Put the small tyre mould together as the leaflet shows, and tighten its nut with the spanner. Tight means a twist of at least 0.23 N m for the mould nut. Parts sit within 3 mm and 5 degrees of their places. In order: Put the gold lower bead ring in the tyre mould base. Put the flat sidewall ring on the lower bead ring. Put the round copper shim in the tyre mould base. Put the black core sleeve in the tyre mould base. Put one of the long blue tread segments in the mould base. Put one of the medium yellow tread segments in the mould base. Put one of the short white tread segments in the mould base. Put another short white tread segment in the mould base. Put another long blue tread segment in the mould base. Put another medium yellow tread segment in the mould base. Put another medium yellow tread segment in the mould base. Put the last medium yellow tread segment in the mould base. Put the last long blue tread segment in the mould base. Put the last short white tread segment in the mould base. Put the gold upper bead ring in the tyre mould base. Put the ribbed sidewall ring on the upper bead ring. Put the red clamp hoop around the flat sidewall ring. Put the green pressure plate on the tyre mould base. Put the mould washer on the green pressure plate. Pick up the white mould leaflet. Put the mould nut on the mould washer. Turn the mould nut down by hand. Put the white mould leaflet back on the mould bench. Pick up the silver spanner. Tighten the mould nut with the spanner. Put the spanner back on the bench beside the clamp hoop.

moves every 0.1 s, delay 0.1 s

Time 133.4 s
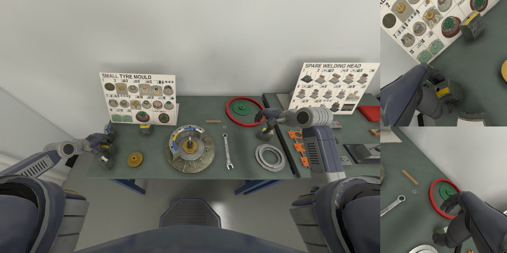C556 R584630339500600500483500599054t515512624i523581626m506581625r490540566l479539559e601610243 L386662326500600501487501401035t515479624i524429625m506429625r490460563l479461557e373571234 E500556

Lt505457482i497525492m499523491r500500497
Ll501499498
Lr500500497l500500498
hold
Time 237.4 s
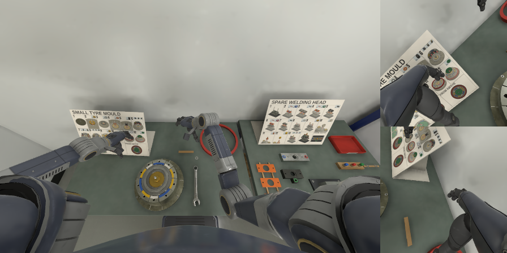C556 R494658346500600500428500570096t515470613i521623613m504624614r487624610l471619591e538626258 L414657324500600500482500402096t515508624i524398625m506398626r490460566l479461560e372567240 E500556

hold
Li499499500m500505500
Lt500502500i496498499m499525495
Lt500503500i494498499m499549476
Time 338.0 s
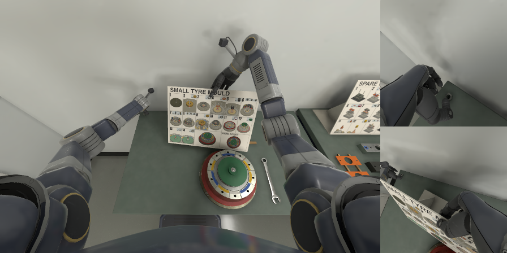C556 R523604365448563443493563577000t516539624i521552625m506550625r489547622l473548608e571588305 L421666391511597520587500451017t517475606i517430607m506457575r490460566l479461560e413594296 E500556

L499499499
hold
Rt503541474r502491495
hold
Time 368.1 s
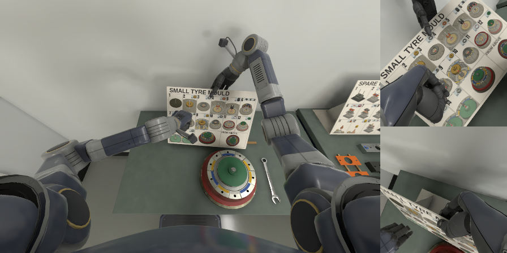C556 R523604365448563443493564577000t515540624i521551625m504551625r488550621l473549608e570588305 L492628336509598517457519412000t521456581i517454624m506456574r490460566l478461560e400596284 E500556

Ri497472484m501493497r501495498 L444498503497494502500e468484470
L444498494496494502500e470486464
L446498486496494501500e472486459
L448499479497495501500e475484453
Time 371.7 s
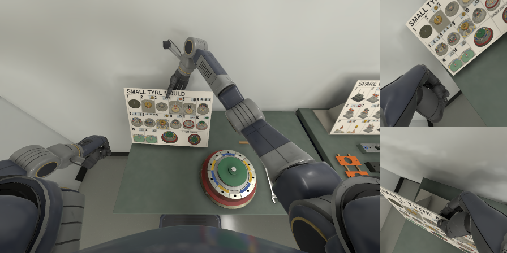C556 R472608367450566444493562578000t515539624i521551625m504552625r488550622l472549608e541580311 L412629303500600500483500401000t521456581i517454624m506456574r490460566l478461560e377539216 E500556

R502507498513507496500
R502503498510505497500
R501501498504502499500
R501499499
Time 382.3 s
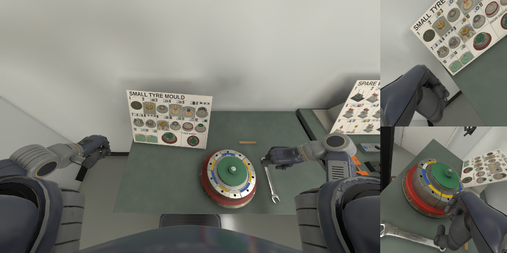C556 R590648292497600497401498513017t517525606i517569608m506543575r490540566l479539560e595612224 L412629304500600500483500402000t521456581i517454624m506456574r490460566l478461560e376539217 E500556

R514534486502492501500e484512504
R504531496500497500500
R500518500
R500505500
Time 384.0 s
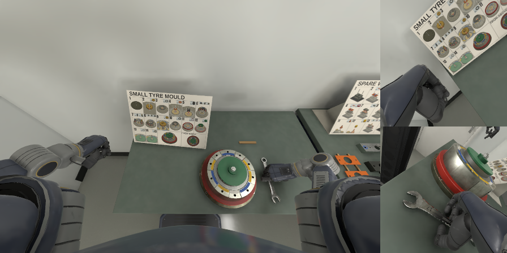C556 R597674286495600500400495500016t517525605i517569608m506543575r490540566l479539560e588618227 L412630304500600500483500401000t521456581i517454624m506456574r490460566l478461560e377539217 E500556

hold
Rt500499502
Rt501507501i501492500
Rt500511501i501488500
Ri501492500
Ri500499500
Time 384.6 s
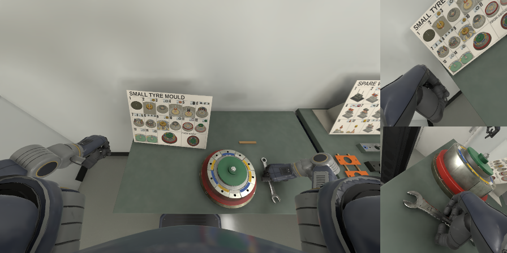C556 R597674286495600500400495500008t517530606i518562608m506543575r490540566l479539560e588618227 L412630304500600500483500401000t521456581i517454624m506456574r490460566l478461560e376539217 E500556

Rt501502497i502492495m500500498r500500499l500500498
Rt502511493i503483489m500500497r500500497
Rt503518489i505478485m500500497l501500497
Ri503481488m500500497r500500497
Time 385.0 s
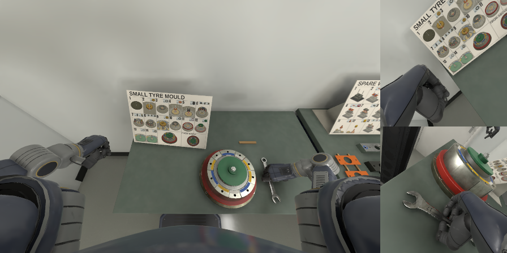C556 R597674286494600500400494500004t518532604i520559606m506544573r490540564l478539559e588618227 L412630304500600500483500401000t521456581i517454624m506456574r490460566l478461560e376539217 E500556

Rt502521489i503477486m500500497r500500497l501501497
Rm500500497
Rt503519489i505478486m500500497r500501497l500500498
Rt503517491i504480488m500500497r500501497l500500498
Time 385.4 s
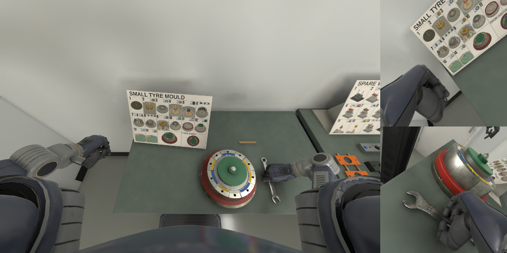C556 R597674286494600500400494500003t517534605i519559608m506544568r490540561l479540555e588618227 L412630304500600500483500401000t521456581i517454624m506456574r490460566l478461560e376539217 E500556

Rt502514493i503482490m500500497l500500498
R500500499t502511495i503485492r500501498l500501498
R500496499t501508496i502488494m500501499r500502499
R500490499t501505497i501490495m500501500r500501500l500501500
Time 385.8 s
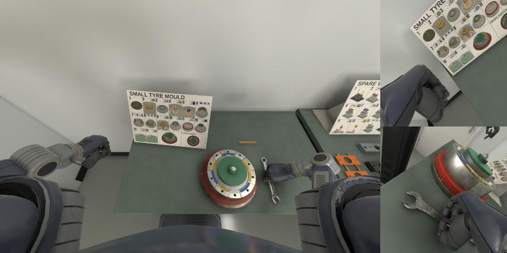C556 R597674286494600500400494500003t517534606i519559608m506544565r490541558l478540553e588618227 L412630304500600500483500401000t521456581i517454624m506456574r490460566l478461560e376539217 E500556

R500485499t501502498i501493497m500500502r500500502l501500501
R500487499t500500499i501495498m500499503r500499503l501499502
R500493499t500501498m500499503r500499503l501499503
Rm500500503
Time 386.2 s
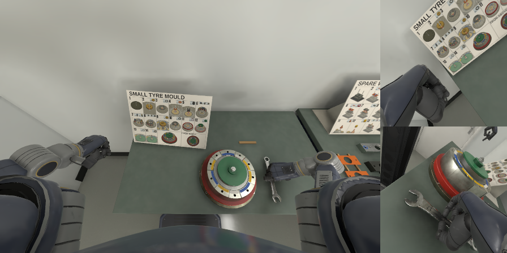C556 R597669286494600500400494500004t518532607i518559609m506544567r490541559l479541554e588618226 L412629304500600500483500401000t521456581i517454624m506456574r490460566l478461560e376539217 E500556

Rr500500502
hold
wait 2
R500499500
hold
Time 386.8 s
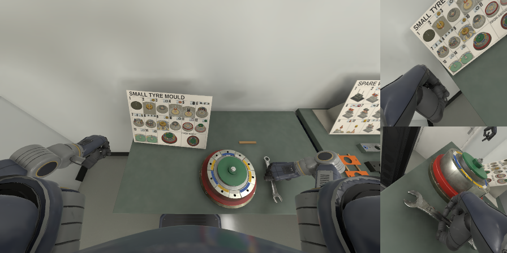C556 R597669286494600500400494500004t518532606i518559609m506544570r490541562l479540556e588618226 L412629304500600500483500401000t521456581i517454624m506456574r490460566l478461560e376539217 E500556

hold
R500500499
hold
R499498501
R495491508500499500500
R491484517
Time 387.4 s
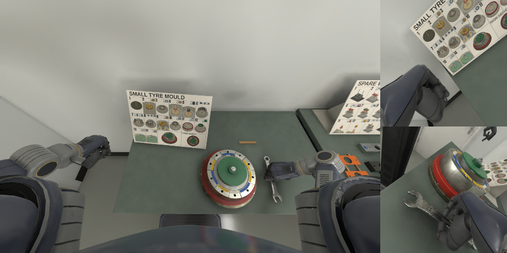C556 R596668287494600500400494500004t518532606i518559609m506544570r490541562l479540556e589617227 L412629304500600500483500401000t521456581i517454624m506456574r490460566l478461560e376539217 E500556

R487480527500498499500
R483480535500497498500e516493523
R481481538499498499500e517491527
R482481538499499499500e515491530
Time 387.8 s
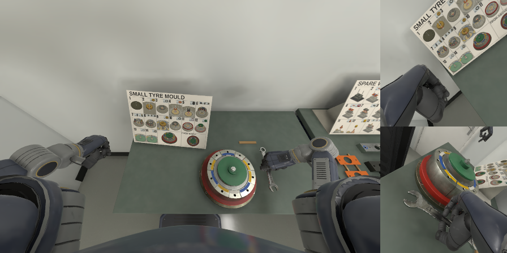C556 R591661298496600499400496497004t518532606i518559609m506544570r490541562l479540556e593616234 L412629304500600500483500401000t521456581i517454624m506456574r490460566l478461560e376539217 E500556

R482481537500498499500e513491532
R482481537500498499500e512489534
R481481537500498499500
R480481536500498499500
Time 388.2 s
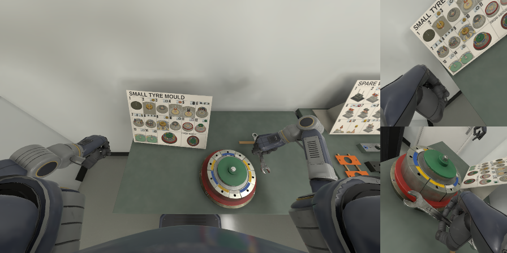C556 R583652315498600497400497494004t518532606i518559609m506544570r490541562l479540556e599611248 L412629304500600500483500401000t521456581i517454624m506456574r490460566l478461560e376539217 E500556

R478481535500498499500
R476481533500498499500
R471480528500497499500
R468481521500497498500
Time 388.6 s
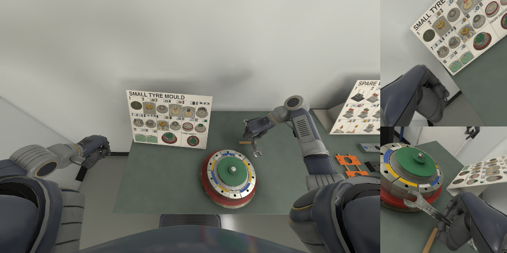C556 R573644331499600496400499491004t518532606i518559609m506544570r490541562l479540556e601605265 L412629303500600500483500401000t521456581i517454624m506456574r490460566l478461560e376539217 E500556

R466485509500498498500e495493519
R465489496500498499500t499502498l500500501e495499508
R466493482500498499500e494508497
R467497472499498499500e493514489
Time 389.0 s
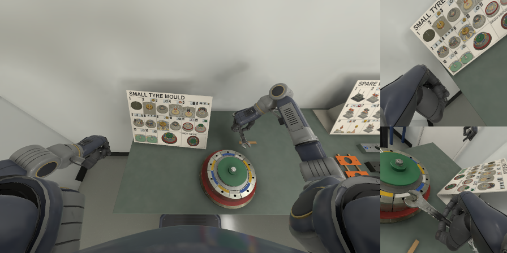C556 R556637335502600495401502486004t518532606i518559609m506544570r490541562l479540556e598604273 L412630303500600500483500401000t521456581i517454624m506456574r490460566l478461560e377539216 E500556

R468500468499498499500e492515486
R470502468499498499500e492514486
R476504474500498500500
R483506482
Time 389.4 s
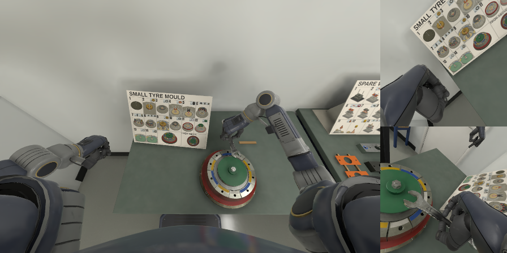C556 R544638324504600494401503484004t518532606i518559609m506544570r490541562l479540557e595609268 L412630303500600500483500401000t521456581i517454624m506456574r490460566l478461560e377539217 E500556

R491504490
hold
hold
hold
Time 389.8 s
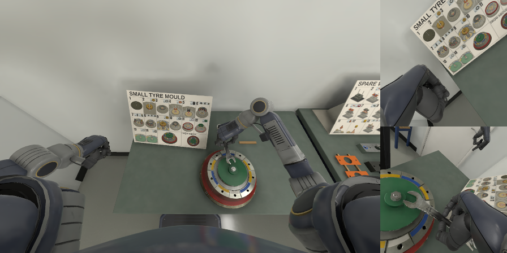C556 R539640319504600494402503483004t518532606i518559609m506544570r490541562l479540557e593612265 L412630304500600500483500401000t521456581i517454624m506456574r490460566l478461560e377539217 E500556

hold
R502503497501502504500
R504507495502505507500
R504506494503504506500
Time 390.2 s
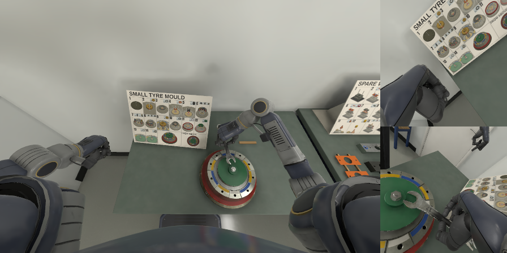C556 R539640318502600494401501484004t518532606i518559609m506544570r490541562l479540557e593613263 L412630303500600500483500401000t521456581i517454624m506456574r490460566l478461560e377539217 E500556

R503503494
hold
R501500499500500500500
hold
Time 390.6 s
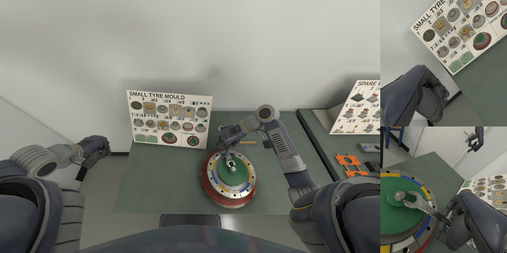C556 R540642317496600497401496487004t518532606i518559609m506544570r490541562l479540557e591616257 L412630304500600500483500401000t521456581i517454624m506456574r490460566l478461560e376539217 E500556

hold
hold
hold
R501499498
R501499498
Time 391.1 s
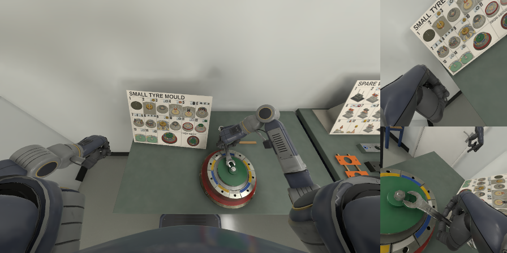C556 R540642317496600497401496488004t518532606i518559609m506544570r490541562l479540557e591616257 L412630304500600500483500401000t521456581i517454624m506456574r490460566l478461560e377539217 E500556

hold
hold
R501499497
R502499495500501499500
R503499494
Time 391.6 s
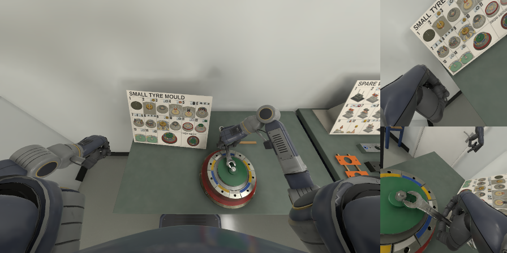C556 R540642316496600497401496488004t518532606i518559609m506544570r490541562l479540557e591616257 L412630303500600500483500401000t521456581i517454624m506456574r490460566l478461560e377539217 E500556

R502499494
hold
hold
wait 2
R502499497
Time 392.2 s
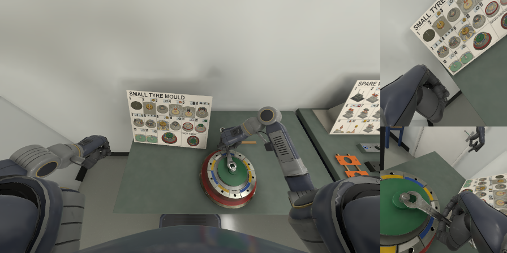C556 R541642315497600497401497488004t518532606i518559609m506544570r490541562l479540557e590617255 L412630304500600500483500401000t521456581i517454624m506456574r490460566l478461560e377539217 E500556

R503499494
R502499492
R502500493500499501500
R502500496
